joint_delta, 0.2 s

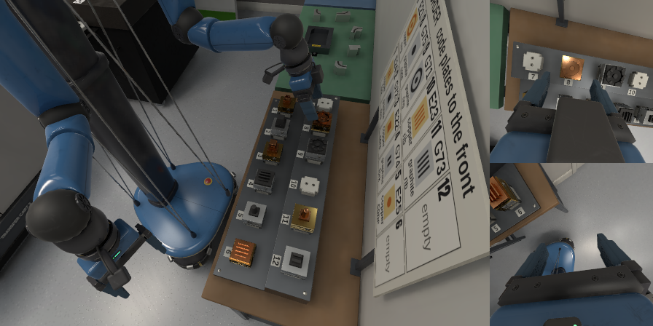R joints 41 -10 119 5 -98 155, 342 -416 131, 20 -5 -98, -25 -97 0, 94. L joints -13 10 98 -7 -84 16, 577 132 152, 42 3 -91, 7 -100 0, 80. Torso joints 831. Base. Camera 622 -439 685, -25 50 -83, 93 36 -7

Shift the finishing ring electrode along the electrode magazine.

L503503492502510499500 B500500500
